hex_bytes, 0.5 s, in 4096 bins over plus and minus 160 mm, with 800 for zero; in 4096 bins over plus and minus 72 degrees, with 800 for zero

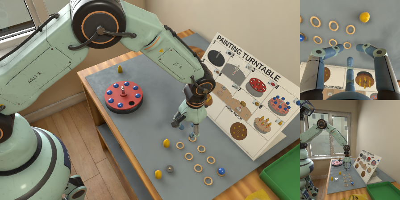R 137 750 502, -1 100 0, -24 0 97, 35, tips 0 -26 147, 22 13 147, -21 13 146. Base. Camera 844, -1 76 65, 100 1 0

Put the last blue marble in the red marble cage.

5542D183D7FA7F9931C1D800800800800800800800800800800800800
